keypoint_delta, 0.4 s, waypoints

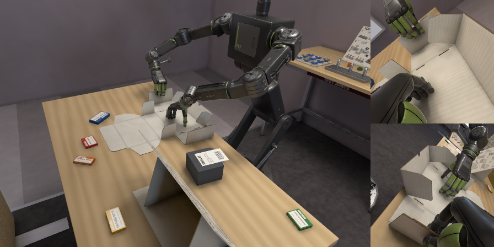R -113 670 1381, 2 100 -6, 46 -6 -89, 0, tips 15 37 125, 21 49 125, 4 51 124, -13 51 122, -28 51 110. L -13 713 1161, -1 100 1, 63 1 -77, 80, tips 15 3 124, 22 -93 126, 4 -91 124, -12 -95 122, -28 -95 107. Base. Camera 729, 2 53 85, 100 -3 0

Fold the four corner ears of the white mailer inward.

R506480487501500501501500501t503528488i499490496m500497499r501496498l500498499 L506518498499499504505500497t500496501i500499500m499498501r500500500l500500499 B500500500
